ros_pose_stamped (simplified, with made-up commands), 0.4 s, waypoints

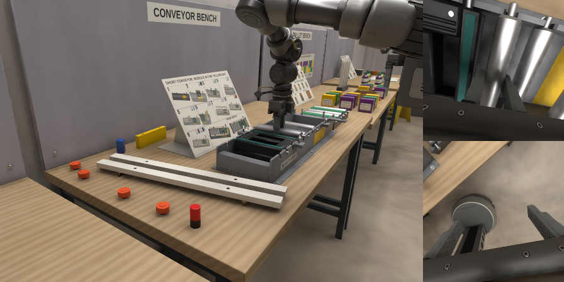R 411 -340 1048, 0 0 -100, 0 -100 0, 110. L 480 239 903, 0 0 -100, 40 -91 0, 29. Base. Camera -265 966 1214, 81 -48 -33, -51 -86 1
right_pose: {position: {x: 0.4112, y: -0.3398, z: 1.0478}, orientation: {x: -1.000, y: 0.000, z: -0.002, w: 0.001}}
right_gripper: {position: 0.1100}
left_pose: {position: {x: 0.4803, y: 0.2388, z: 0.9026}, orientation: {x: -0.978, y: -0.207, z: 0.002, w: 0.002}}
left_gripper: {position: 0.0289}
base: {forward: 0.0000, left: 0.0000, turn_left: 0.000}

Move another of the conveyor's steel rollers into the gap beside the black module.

right_pose: {position: {x: 0.4108, y: -0.3397, z: 1.0480}, orientation: {x: -1.000, y: 0.000, z: -0.002, w: 0.001}}
left_pose: {position: {x: 0.4797, y: 0.2389, z: 0.8890}, orientation: {x: -0.979, y: -0.205, z: 0.001, w: 0.000}}
left_gripper: {position: 0.0440}
